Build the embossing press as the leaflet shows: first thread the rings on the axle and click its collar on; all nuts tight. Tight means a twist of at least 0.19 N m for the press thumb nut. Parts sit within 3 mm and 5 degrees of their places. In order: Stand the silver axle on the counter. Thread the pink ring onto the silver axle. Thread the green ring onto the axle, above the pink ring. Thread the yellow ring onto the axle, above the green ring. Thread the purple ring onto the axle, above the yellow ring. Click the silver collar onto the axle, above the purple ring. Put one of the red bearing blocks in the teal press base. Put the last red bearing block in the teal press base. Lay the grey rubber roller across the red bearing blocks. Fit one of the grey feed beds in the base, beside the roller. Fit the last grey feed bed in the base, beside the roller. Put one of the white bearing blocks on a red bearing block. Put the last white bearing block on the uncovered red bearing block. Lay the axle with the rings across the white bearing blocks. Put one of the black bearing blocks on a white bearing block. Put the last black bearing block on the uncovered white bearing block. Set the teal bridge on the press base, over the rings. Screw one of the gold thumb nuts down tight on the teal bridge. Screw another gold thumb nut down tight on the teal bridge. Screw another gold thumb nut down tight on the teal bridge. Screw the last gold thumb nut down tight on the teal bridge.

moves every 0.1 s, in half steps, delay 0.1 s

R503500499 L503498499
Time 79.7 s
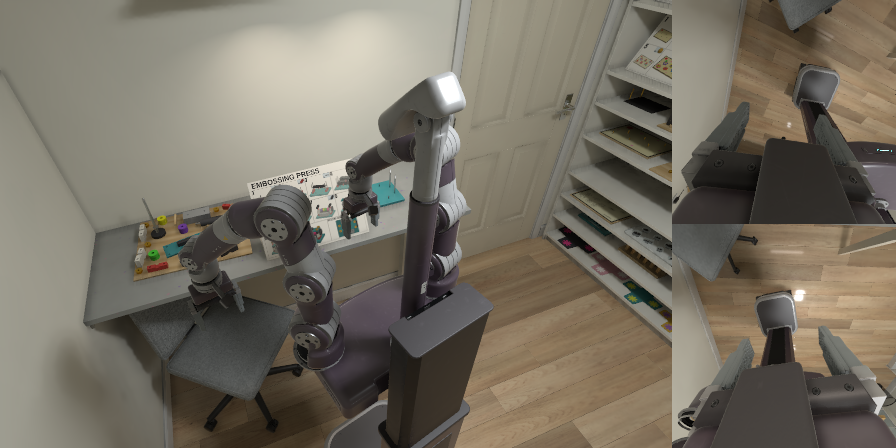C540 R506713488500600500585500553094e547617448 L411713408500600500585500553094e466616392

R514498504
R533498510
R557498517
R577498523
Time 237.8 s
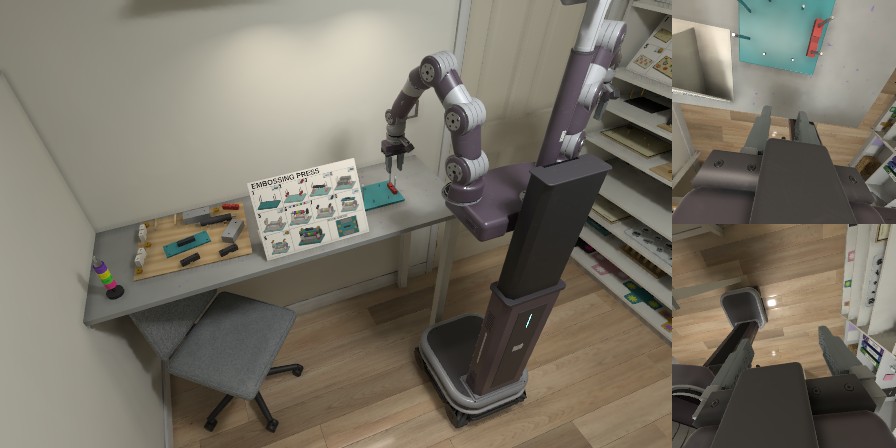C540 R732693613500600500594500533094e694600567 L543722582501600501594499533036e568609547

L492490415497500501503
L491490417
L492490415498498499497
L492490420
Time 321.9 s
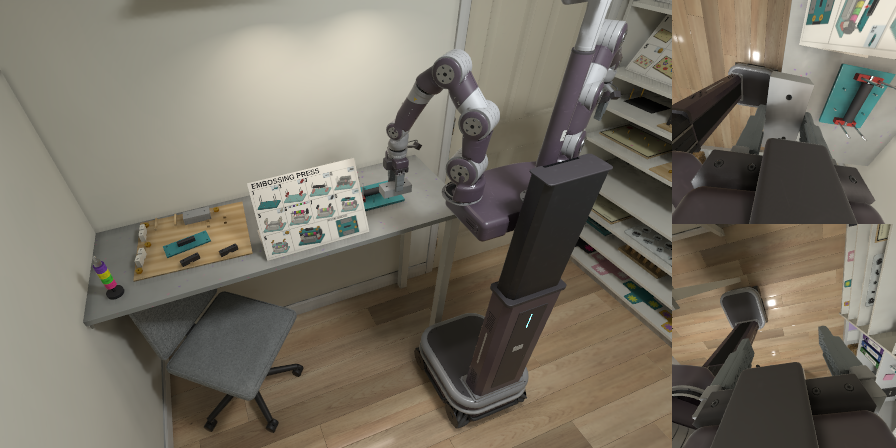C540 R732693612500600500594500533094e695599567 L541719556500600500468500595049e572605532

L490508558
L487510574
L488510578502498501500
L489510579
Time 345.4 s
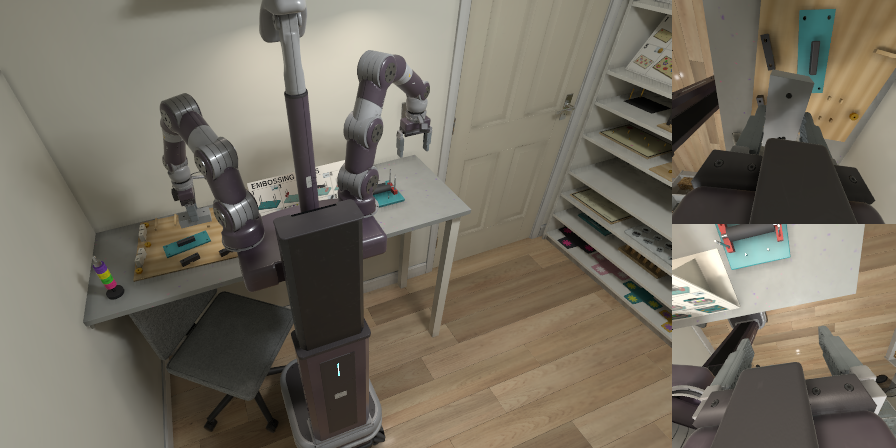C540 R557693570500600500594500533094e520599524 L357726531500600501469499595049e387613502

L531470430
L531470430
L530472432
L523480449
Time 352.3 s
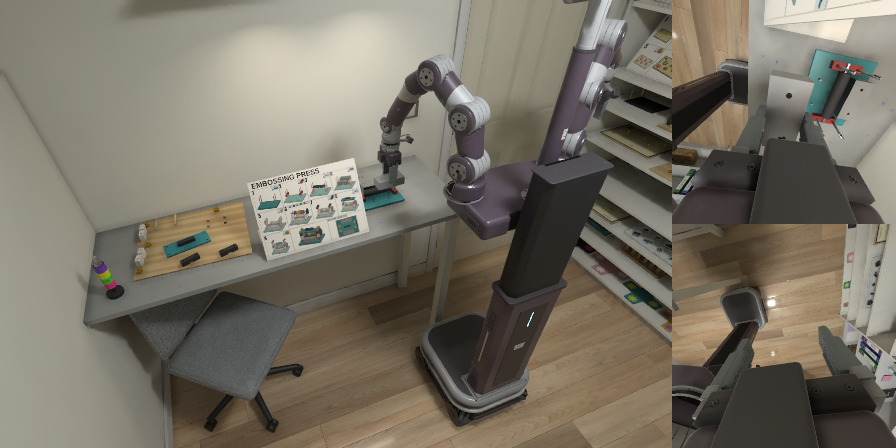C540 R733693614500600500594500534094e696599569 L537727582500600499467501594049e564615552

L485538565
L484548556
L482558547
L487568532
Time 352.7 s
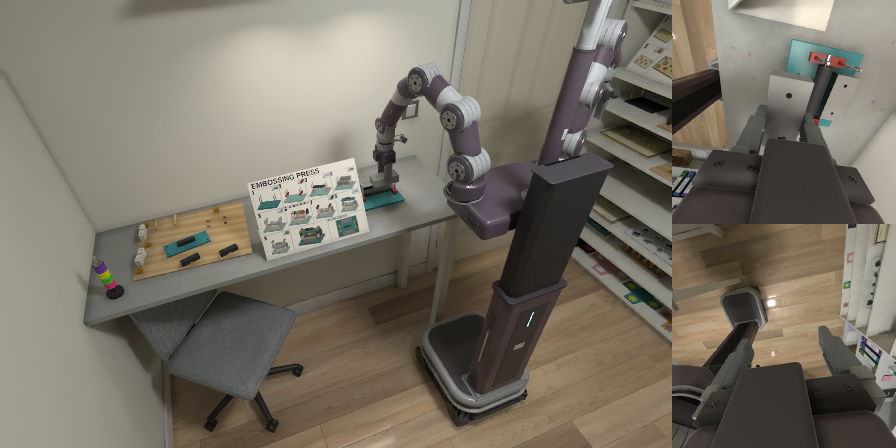C540 R733693615500600500594500534094e696599569 L534737596500600499467501594049e558626564

L495570515
L501554504
L503536499
L501522496
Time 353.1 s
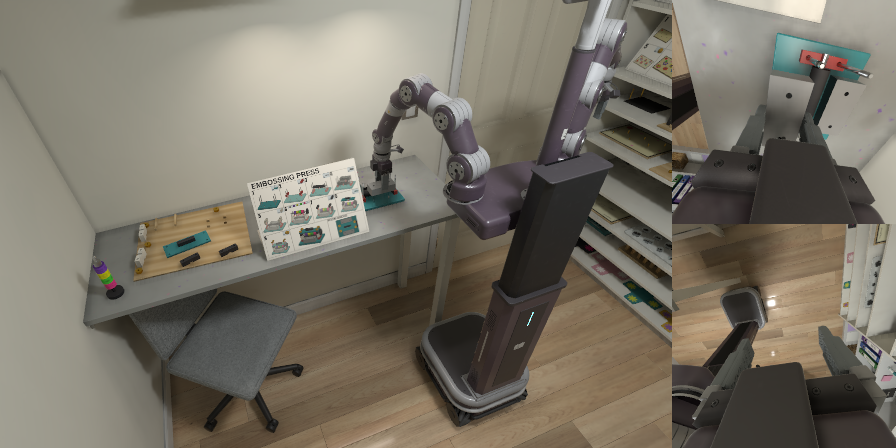C540 R733693615500600500594500534094e696599569 L533751600500600500467501594049e555636569

L501516496
L501516498
L501514498
L499510497
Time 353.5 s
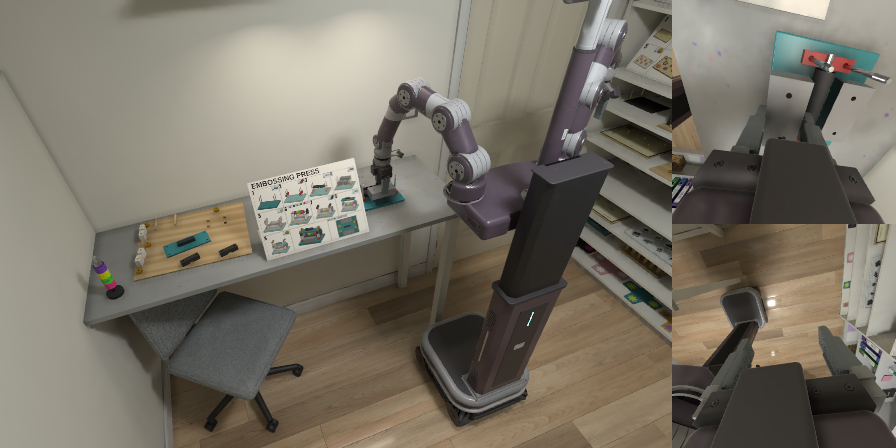C540 R733693614500600500594500534094e696599569 L533755599500600500467500594049e554638570

L499508497
L501504498
L501502496
hold
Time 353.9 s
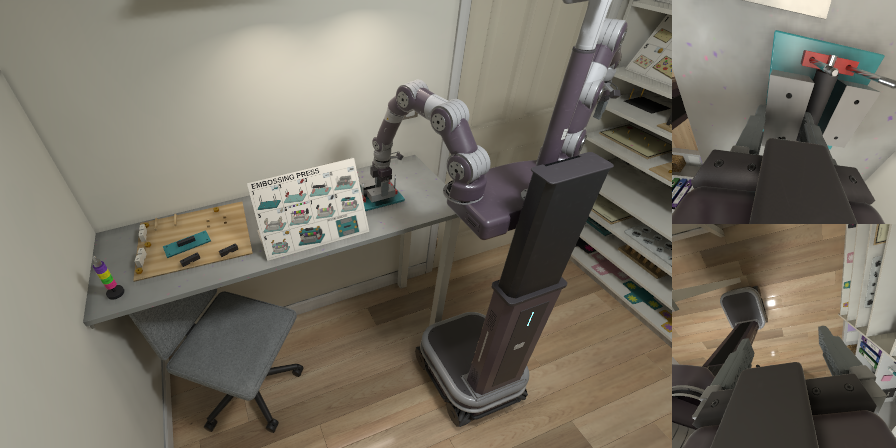C540 R733693614500600500594500534094e696599569 L533757599500600500467500594049e554640571

L501500498
hold
hold
hold
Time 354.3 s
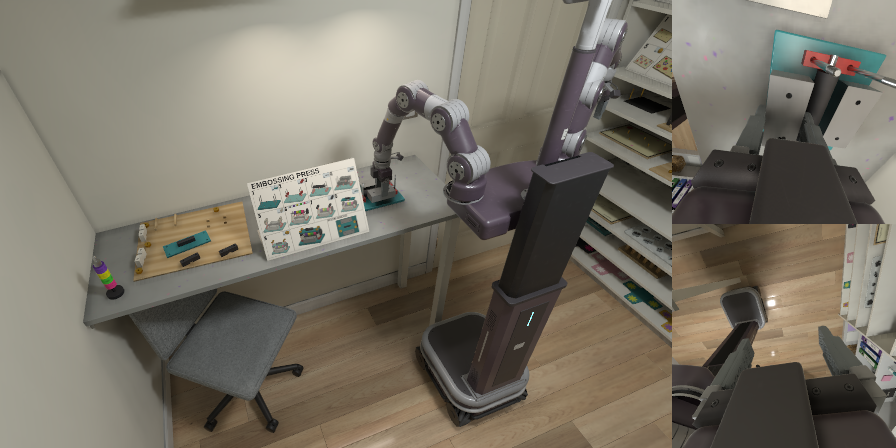C540 R733693614500600500594500534094e696599569 L533757599500600500467500594049e554640571

hold
hold
L503496497
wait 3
L499500497
L497504497
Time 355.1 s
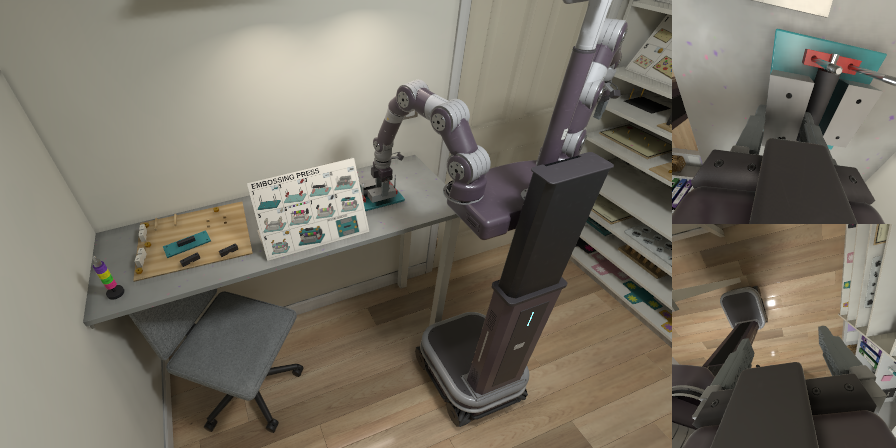C540 R733693614500600500594500534094e696599569 L533757599500600500467500594049e554640571

L497506497
L499504497
L501504498
L501504498
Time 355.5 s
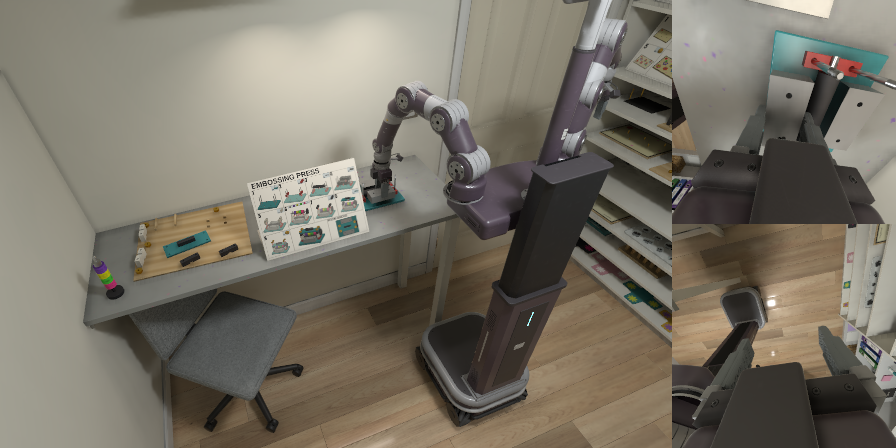C540 R733693614500600500594500534094e696599569 L532758599500600500467500594049e553641571

L501502498
L501502498
L501502498
L501502498
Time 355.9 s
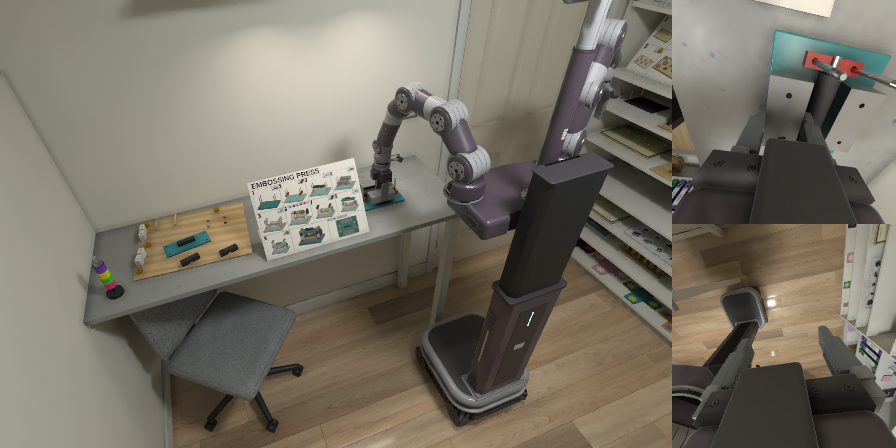C540 R733693614500600500594500534094e696599569 L533760599500600500467500594049e553642571

L499502497
L499502497
L501502498
L501502498501500503500
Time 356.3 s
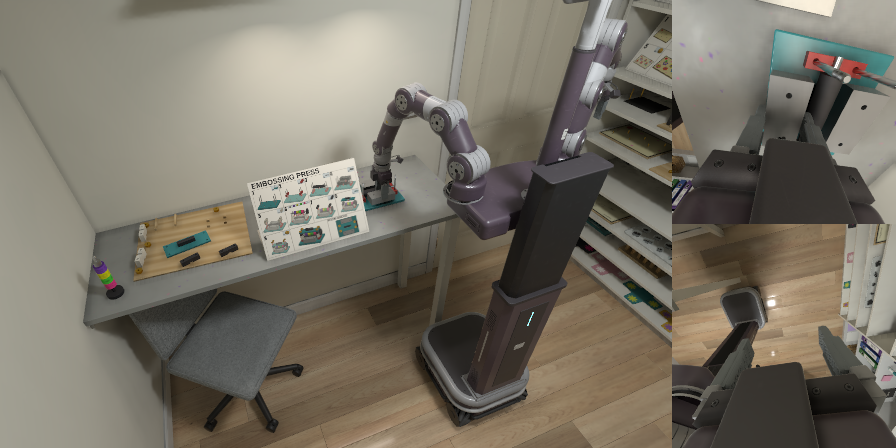C540 R733693614500600500594500534094e696599569 L533761599500600500467500594049e553642572

L499502497
L499502497
L499502497
L499502497
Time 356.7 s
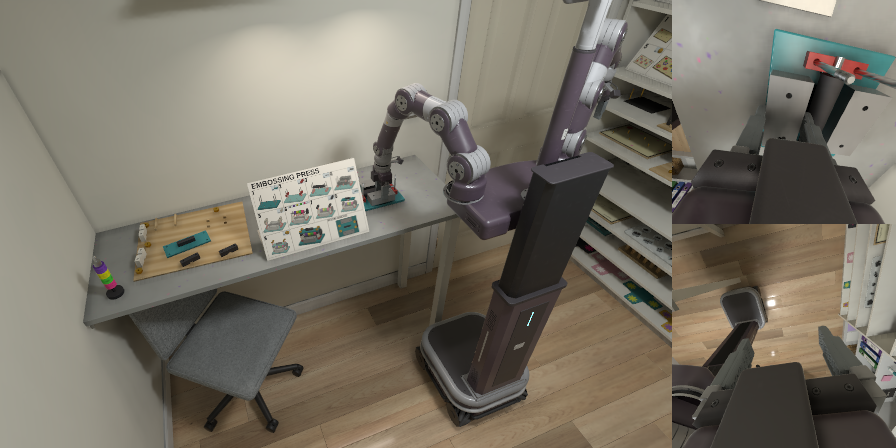C540 R733693614500600500594500534094e696599569 L533762599499600500467500594049e553643572

L499502497
L499502497
L499502497
L499498497
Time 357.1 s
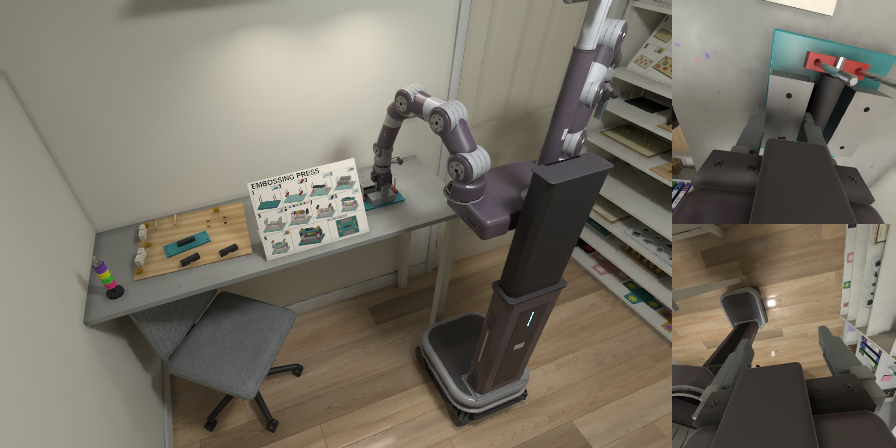C540 R733693614500600500594500534094e696599569 L533762599499600500467500594049e552644572

hold
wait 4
L499498496500500500515
L499498496500500500504
L499498497
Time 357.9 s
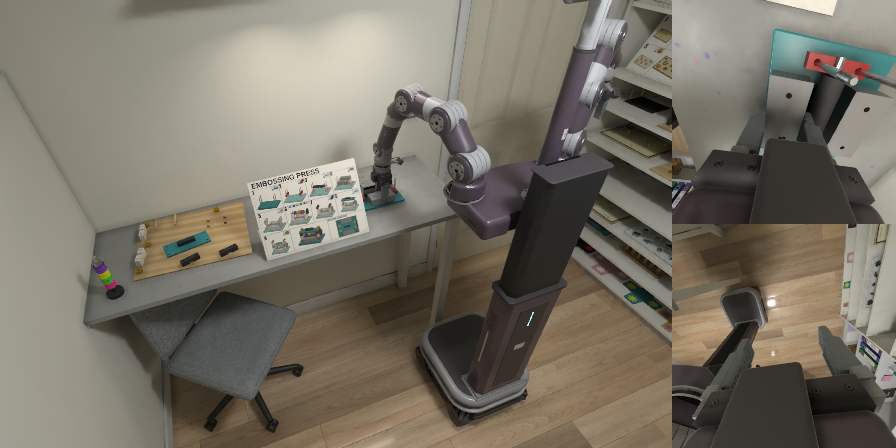C540 R733693614500600500594500534094e696599569 L533762598500600500467500594063e552643572

hold
hold
hold
hold
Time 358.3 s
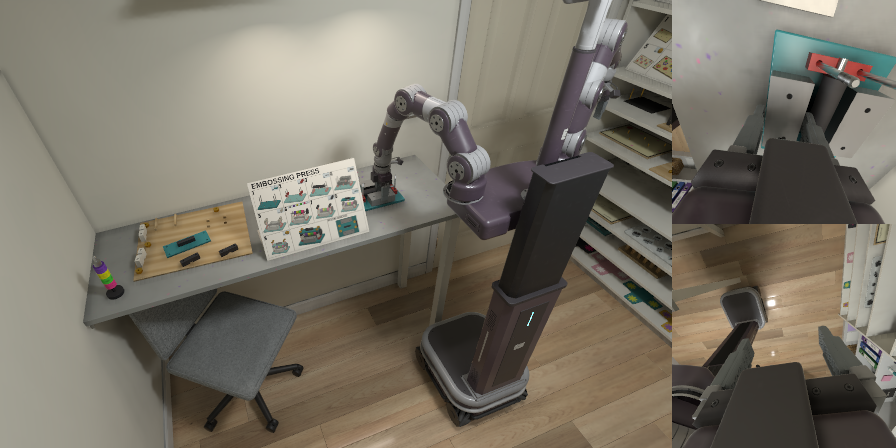C540 R733693615500600500594500534094e696599569 L532762599499600500467500594053e552643572

L501494496
L501492498
L500490500
L500486500
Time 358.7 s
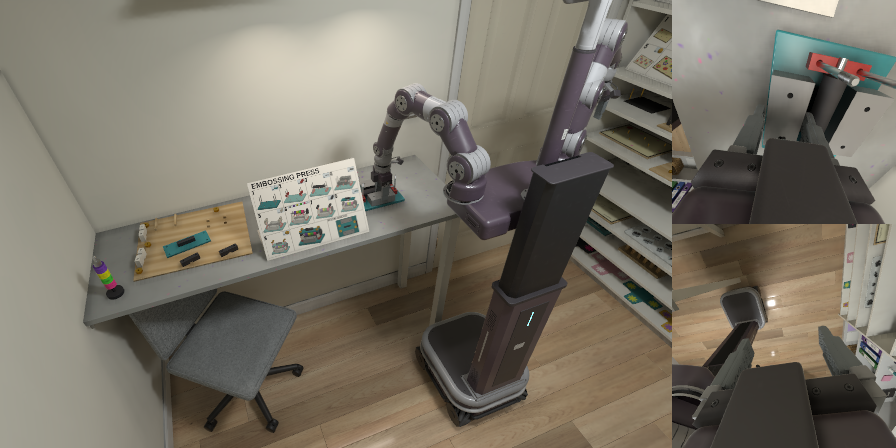C540 R733693614500600500594500534094e696599569 L533761599499600500467500594053e553642572

L501482498
L499476496
L499464496
L501452498
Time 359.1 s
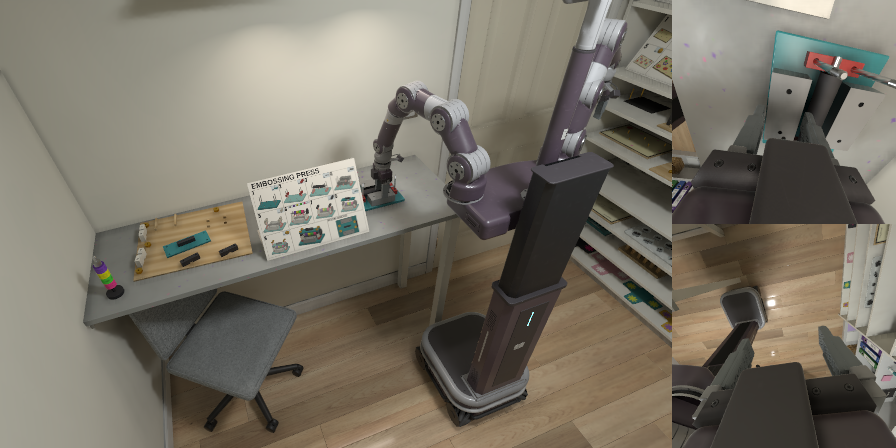C540 R733693615500600500594500534094e696599569 L533757599499600500467500594053e554638570

L501448498
L501448498
L501448498
L501448498
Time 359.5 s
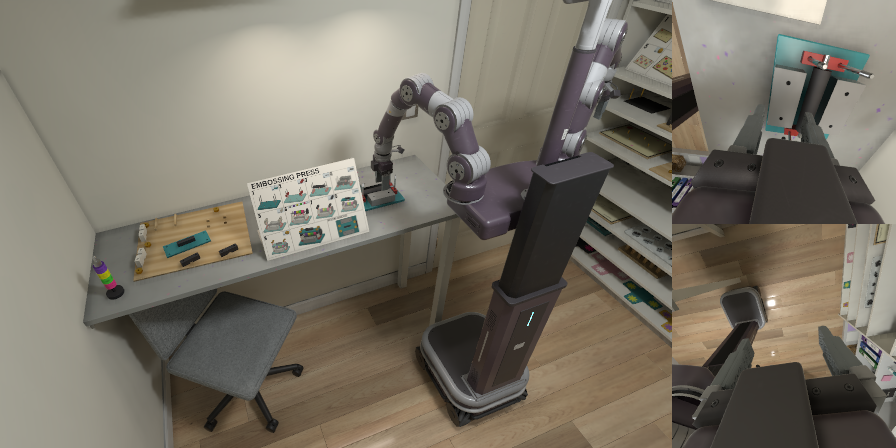C540 R733693614500600500594500534094e696599569 L533745599499600500467499594053e557630566

L501446498
L501450498
L501470498
L501490498
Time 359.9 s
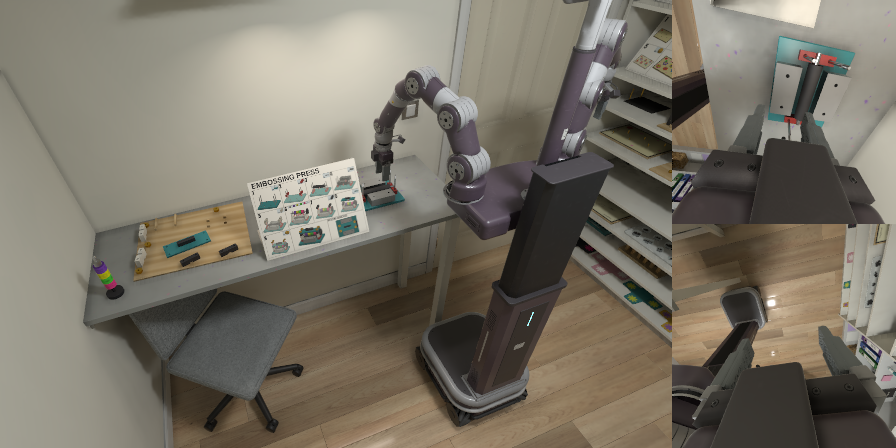C540 R733693614500600500594500534094e696599569 L533735599499600501467499594053e560624562

hold
hold
hold
hold
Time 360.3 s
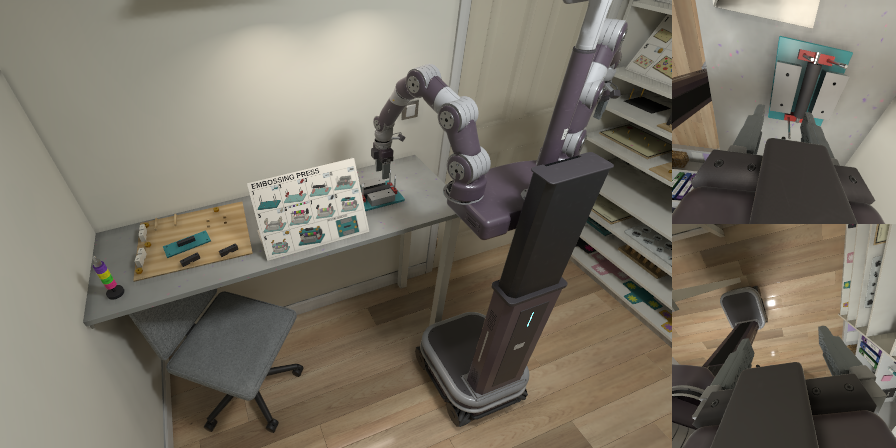C540 R733693615500600500594500534094e696599569 L533734599499600500467500594053e560624562

L501496490500508500500
L502492482500516500503
L504490474500524500500
L506490468500528500494
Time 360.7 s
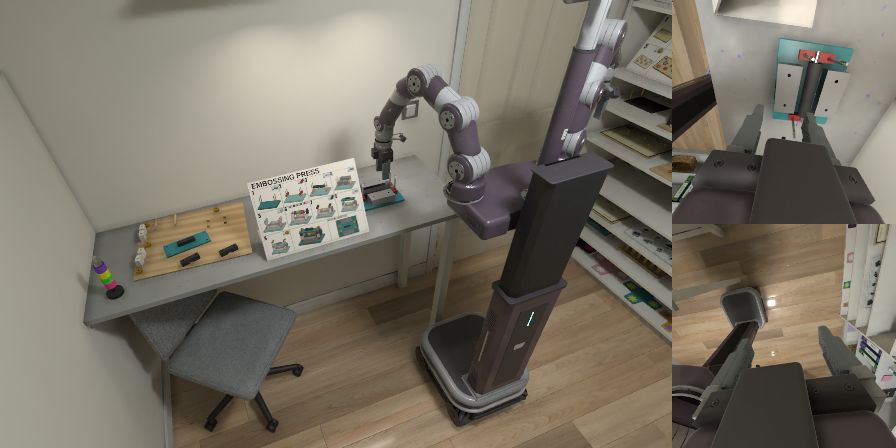C540 R733693615500600500594500534094e696599569 L533733596499600500478500598056e560622560

L507488466500530500500
L506486468500530500500
L506488468498532499500
L505490466498532499500
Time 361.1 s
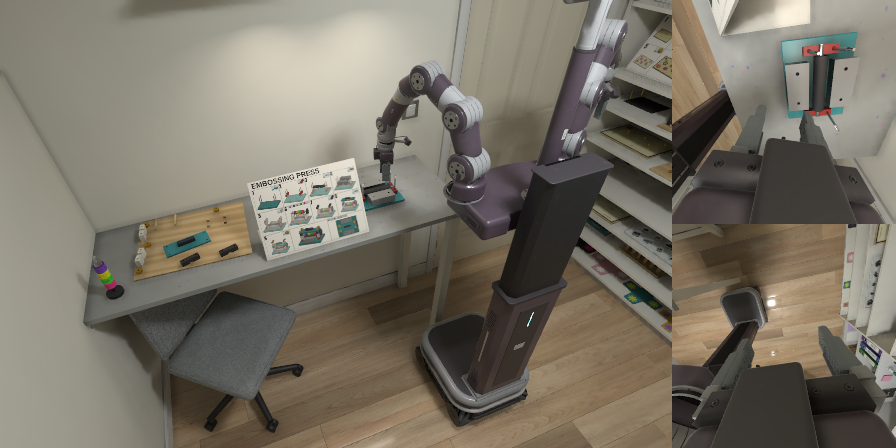C540 R733693614500600500594500534094e696599569 L535731589499600500502500600050e562619556

L505488466500530500500
L506486468500530500497
L506488468498532499500
L505488466498532499500
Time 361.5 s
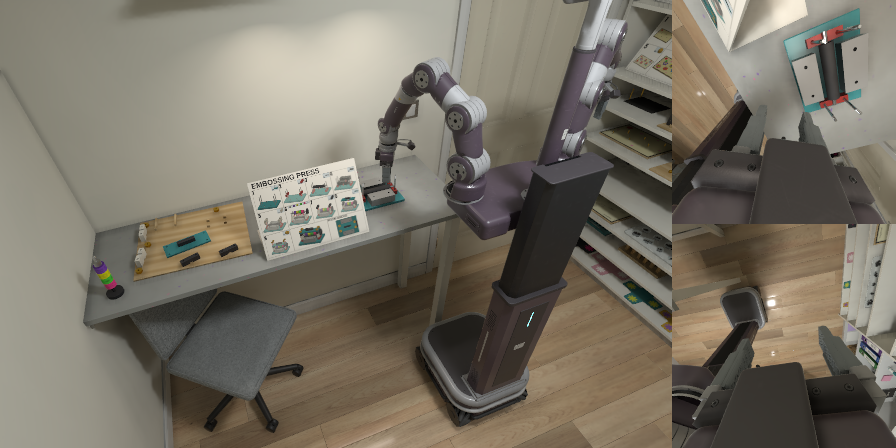C540 R733693614500600500594500534094e696599569 L536728582499600500526500597047e564615551

L505488466500530500500
L504488468500530500497
L506488468498530499500
L506488468498530499500
